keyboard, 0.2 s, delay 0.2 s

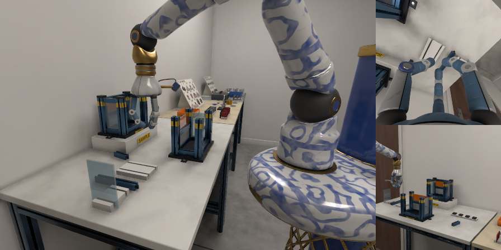R -124 166 588, 0 100 1, -33 1 -94, 18, tips 0 -17 146, 14 9 147, -14 9 146. Base. Camera 355, 0 28 96, 100 -1 0

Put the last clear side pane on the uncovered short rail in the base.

> a24 f4 s41 x1
